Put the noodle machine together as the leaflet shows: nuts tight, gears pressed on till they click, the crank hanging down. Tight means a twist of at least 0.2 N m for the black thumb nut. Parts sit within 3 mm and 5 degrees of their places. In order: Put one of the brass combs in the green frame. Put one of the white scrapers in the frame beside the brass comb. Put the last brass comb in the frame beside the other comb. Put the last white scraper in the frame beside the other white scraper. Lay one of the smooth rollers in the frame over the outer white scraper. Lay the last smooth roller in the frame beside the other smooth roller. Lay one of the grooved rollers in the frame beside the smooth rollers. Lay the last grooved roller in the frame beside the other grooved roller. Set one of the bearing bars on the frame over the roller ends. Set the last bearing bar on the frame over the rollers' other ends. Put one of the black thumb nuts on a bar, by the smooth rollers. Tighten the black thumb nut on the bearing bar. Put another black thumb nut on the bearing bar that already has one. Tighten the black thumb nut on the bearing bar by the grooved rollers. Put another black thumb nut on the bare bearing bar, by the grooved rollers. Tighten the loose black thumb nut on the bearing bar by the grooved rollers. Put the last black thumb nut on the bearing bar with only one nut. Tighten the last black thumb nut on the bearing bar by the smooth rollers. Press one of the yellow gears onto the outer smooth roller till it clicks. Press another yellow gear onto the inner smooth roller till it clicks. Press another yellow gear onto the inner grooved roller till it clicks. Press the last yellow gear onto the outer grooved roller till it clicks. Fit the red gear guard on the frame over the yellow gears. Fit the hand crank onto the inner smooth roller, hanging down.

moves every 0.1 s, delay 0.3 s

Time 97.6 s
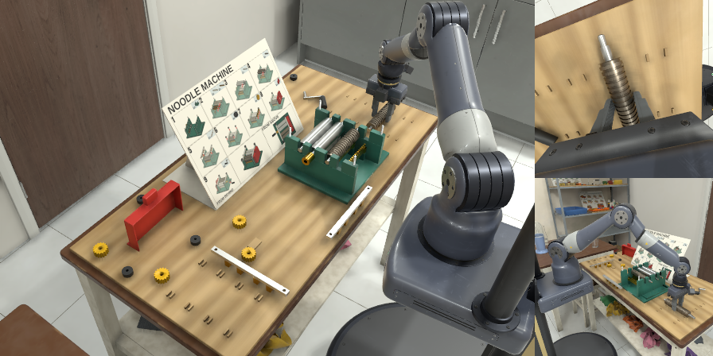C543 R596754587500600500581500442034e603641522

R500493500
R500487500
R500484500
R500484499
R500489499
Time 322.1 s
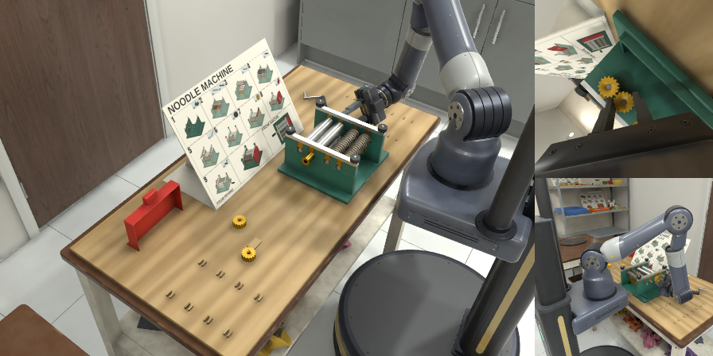C543 R562735556422516440540587471033e610642578

R501501502
hold
hold
R500501501
R500501500500500500514
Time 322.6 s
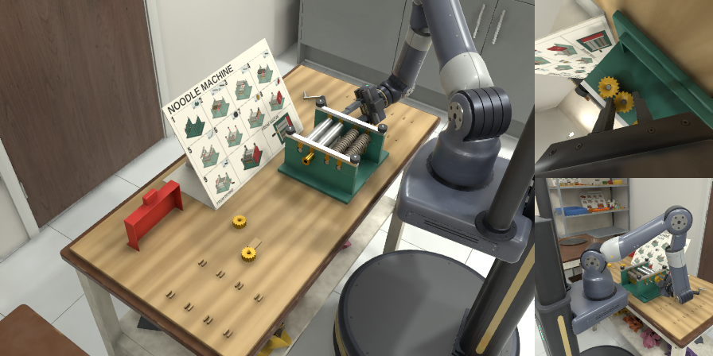C543 R562735556422516439540587471033e610642578

R500501499500501500511
hold
hold
R501499501
R507498505
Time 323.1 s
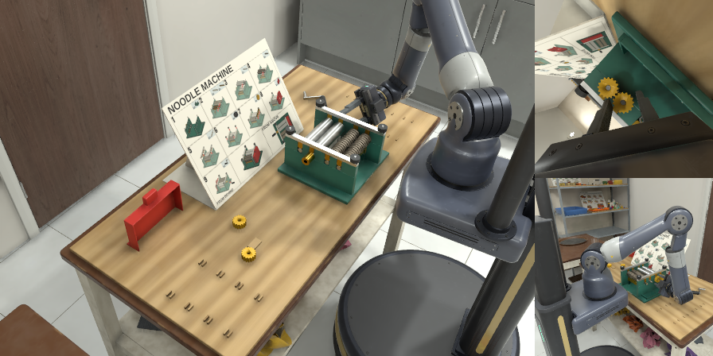C543 R562735556422516440540587471044e610643578

R513496509
R514490509503499500500
R511482507506498501500
R507470503511498501500
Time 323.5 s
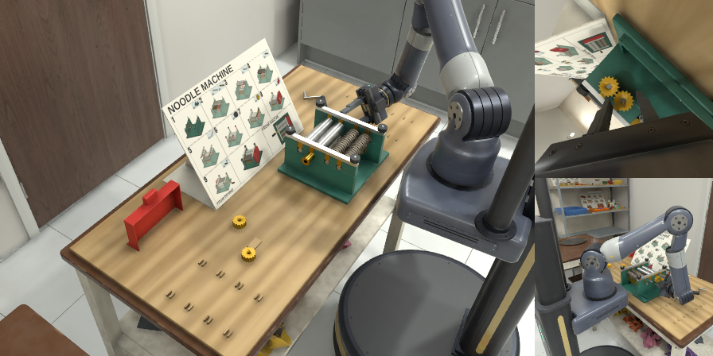C543 R564735558422516440540587471044e613642578

R503460500515497502508
R499454496519495502500
R494454492523494503500
R486465481525492503500
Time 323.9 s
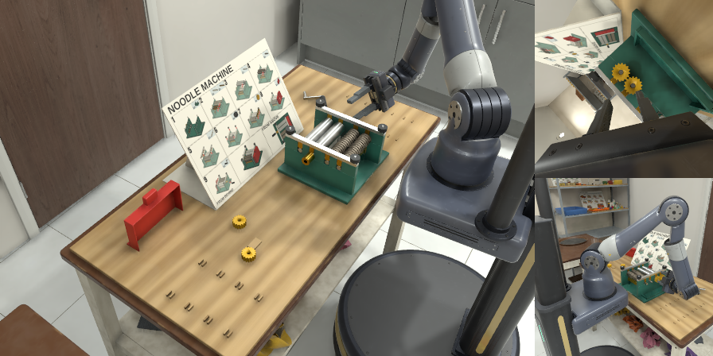C543 R568722560423524441540591486049e617628570

R480479469526490503500
R474495460526489503500
R471506455526488502500
R471511452525487501500
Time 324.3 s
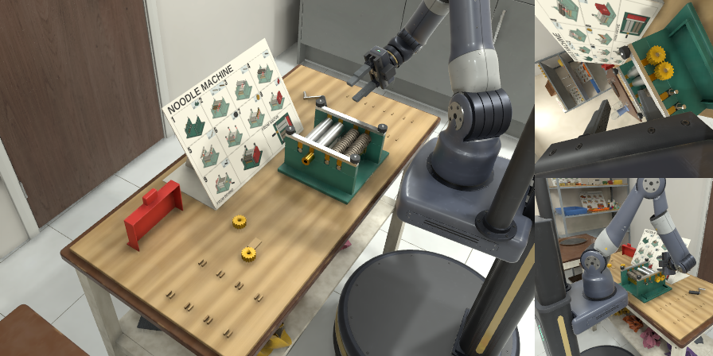C543 R562708552429543445536590525052e614607548

R471512451524486501500
R471512452523485501500
R470512453522485500500
R471513453521484500500
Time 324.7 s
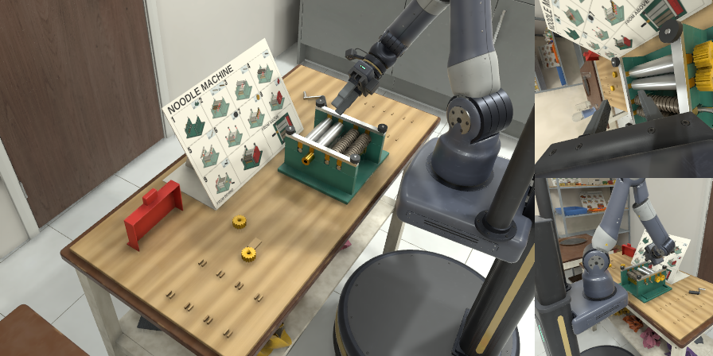C543 R549711532438562452525574563052e606599529

R471513451521482499500
R470512451520482498500
R468511452519481498500
R468511452519480497500
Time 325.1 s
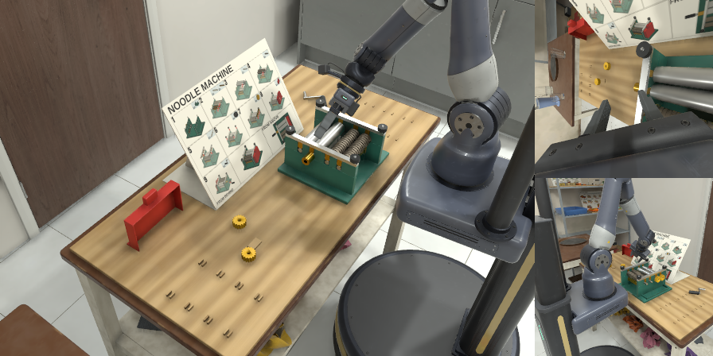C543 R536717511450577461506548587052e599597514

R469511452518480497500
R470511453516479496500
R470512454515479495500
R470513454515478494500
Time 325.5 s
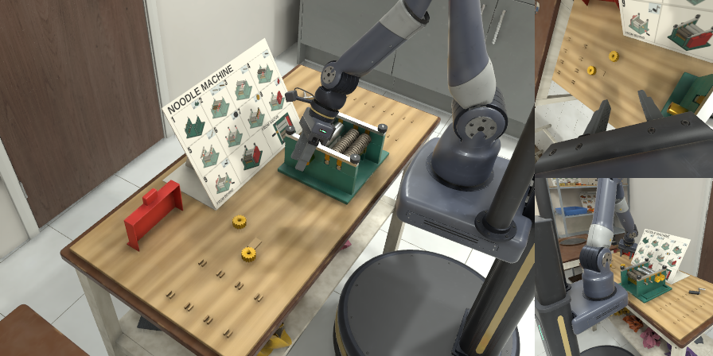C543 R522722490464589472480521596052e589599501

R471513454514478494500
R471512455513478493500
R473512458512478493500
R477516464510479493500
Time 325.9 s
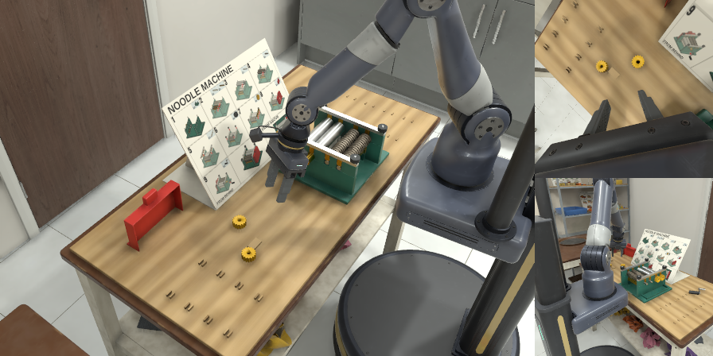C543 R508728470480597484450504587052e575608488

R482520470508481493500
R489524481506485494500
R495524490504489496500
R499519497502494498500
